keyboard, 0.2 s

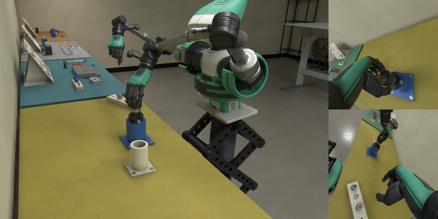R -229 322 1479, -1 100 0, 0 0 -100, 25, tips 16 19 124, 15 74 126, 6 44 74, -10 41 66, -21 39 60. L -111 398 1081, -1 100 2, 50 -1 87, 55, tips 15 -12 124, 21 -81 125, 4 -82 125, -12 -83 122, -27 -84 110. Base. Camera 1443, 1 37 93, 100 -2 0

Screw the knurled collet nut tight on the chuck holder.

R> x1 L> r1 s1 q23
